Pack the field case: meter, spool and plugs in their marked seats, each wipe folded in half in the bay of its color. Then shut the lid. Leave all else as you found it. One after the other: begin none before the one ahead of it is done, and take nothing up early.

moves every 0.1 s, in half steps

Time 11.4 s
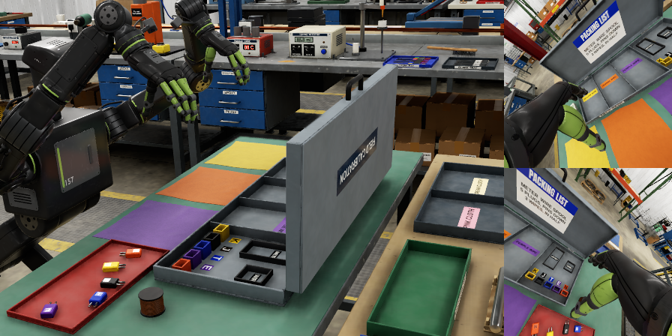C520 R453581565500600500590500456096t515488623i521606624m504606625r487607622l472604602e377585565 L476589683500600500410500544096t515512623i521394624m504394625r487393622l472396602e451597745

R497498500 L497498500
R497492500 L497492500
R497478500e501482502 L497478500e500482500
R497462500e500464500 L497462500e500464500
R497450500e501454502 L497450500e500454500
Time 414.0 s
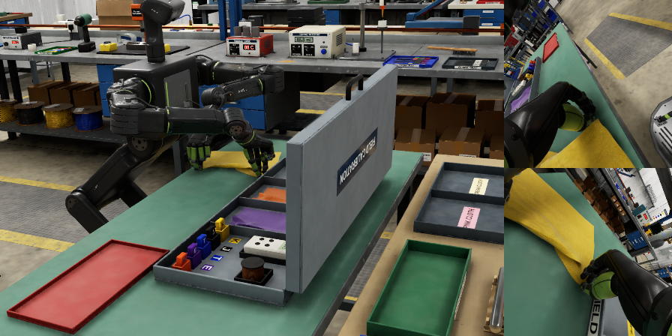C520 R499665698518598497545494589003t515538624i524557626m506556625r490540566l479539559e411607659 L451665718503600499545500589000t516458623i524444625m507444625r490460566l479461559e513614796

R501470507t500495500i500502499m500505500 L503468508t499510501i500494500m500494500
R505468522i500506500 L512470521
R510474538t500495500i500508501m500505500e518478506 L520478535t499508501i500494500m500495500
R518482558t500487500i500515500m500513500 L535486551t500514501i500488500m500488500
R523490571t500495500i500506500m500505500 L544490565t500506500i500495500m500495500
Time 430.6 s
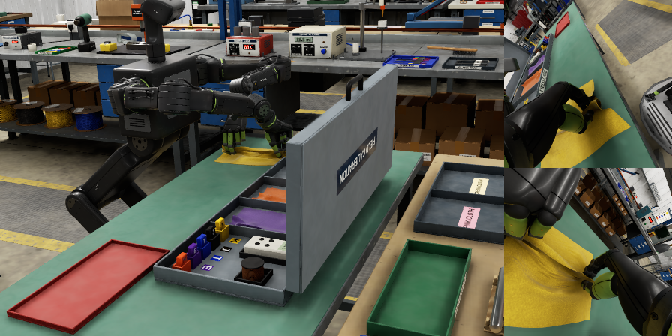C520 R516666738517598496545496589000t516542623i523558625m508557625r490543556l478542551e442599674 L477666755504600499530499595000t517454619i523438624m506439623r490460559l479460554e522614844

L500502510i499513496l500499498
L500504510503504498500m499511496r499499498
Lt500487494i498514496r499499499
Ri498486494 Lt500486494m499512495l500499499
L498504504503500500500r500498499
Lt501485493i498515495
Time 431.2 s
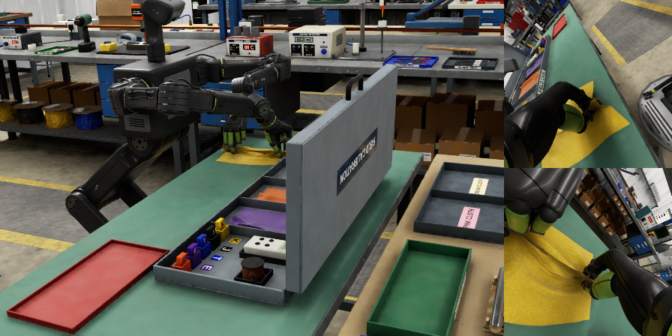C520 R516666738517598496545496589000t514542623i523558625m504556625r490543556l478542551e442599674 L478665756504600500533498595000t517455620i523439625m506440624r490458557l478458551e522614845

Lt501484493
Lm499512495
R498500501 L498504504
R498496501 L498500504i498516494m500513494
R497492500 L498496504t501484492
R498484501 L498488504
R498478501t503518492i498490496m502490495 L498480504t501483492
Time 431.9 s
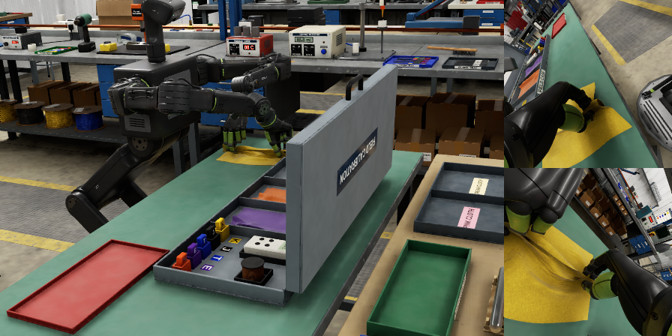C520 R516665738517598495545497589000t514542623i524557625m504556625r490543556l478542551e442598674 L478664757504600501532498595000t518454620i523439625m507440625r490457556l478458551e522613845

R498476501t502510496i499494498m502494497 L498476501
R500476500 L497478500
R500480500 L497480500
R500486500 L497486500
R498492501
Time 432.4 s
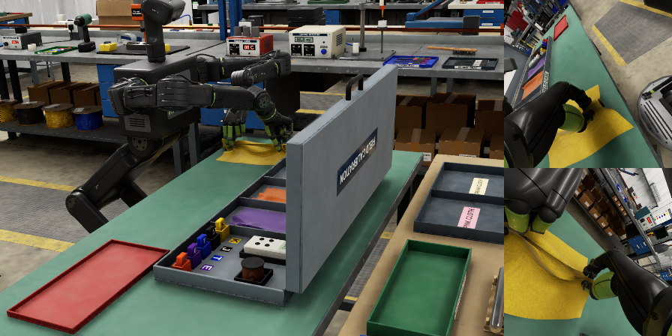C520 R516660738517598495545497589000t515542623i524557625m506556625r490543556l478542551e441596674 L478659757504600501533497595000t518454620i523439625m507440625r490457556l478458551e522610845

L498496501
hold
hold
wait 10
R499490498 L500490500
R500480500 L500482500500502500500
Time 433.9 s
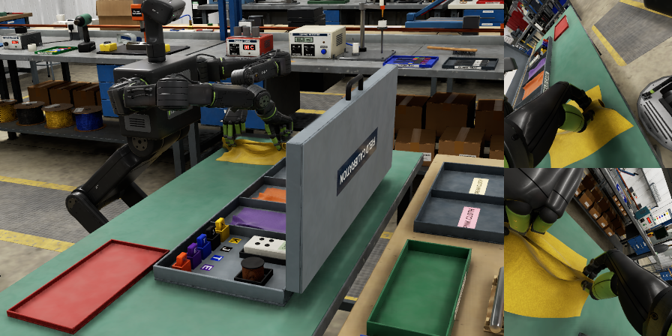C520 R516659738517598495545497589000t515542623i524557625m506556625r490543556l478542551e441596674 L478659757504600501533497594000t518454620i523439625m507440625r490457556l478458551e522610845

R502470499 L500472500497504500500
R502464499 L500466500497504500500
R502462499 L501462502498504501500
R502462499 L503460500498504501500
R502462499 L502462499498504501500
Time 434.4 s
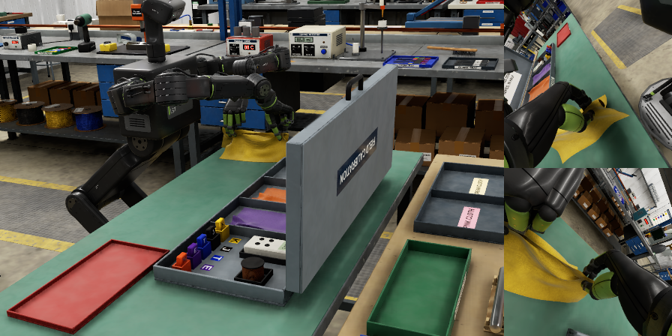C520 R517649738517598495545497589000t515542623i524557625m506556625r490543556l478542551e440592674 L479649757504600499536500593000t518454620i523439625m507440625r490457556l478458551e522606846

R502462499 L502462499497506500500e497478502
R502462499 L502462499
R502460499 L502462499497504500500
R500462500 L500462500498506501500m498514493
R500462500 L501462502500506500500
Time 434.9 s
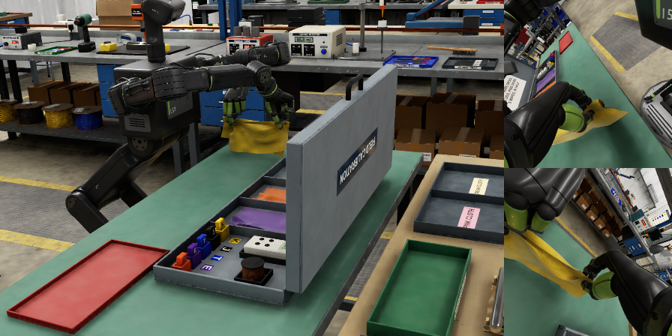C520 R518640737517598495545497589000t515542623i524557625m506556625r490543556l478542551e439589675 L480639756503600497541501591000t518454620i523439625m506440625r490457556l478458551e521601847

R502462499 L500462500499504498500
R502462499 L500462500497504500500
R503462500 L500462500498504501500
R503462500 L502462499498504501500
R500468500 L500470500498504501500
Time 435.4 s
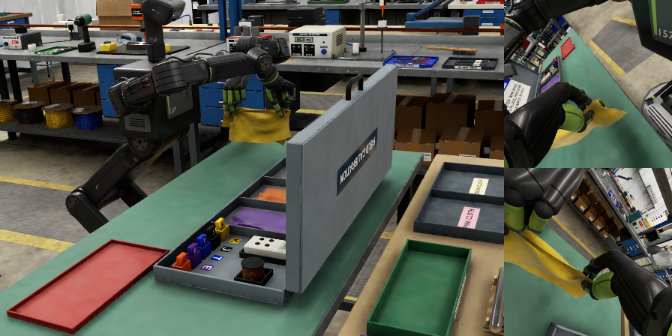C520 R519630737517598495545497589000t515542623i524557625m506556625r490543556l478542551e439585677 L481630756503600495544503590000t518454620i523439625m505441625r490457556l478458551e521598847

R499478498 L500478500
R499488498 L499488498499502498500
R498494501
hold
L498498501
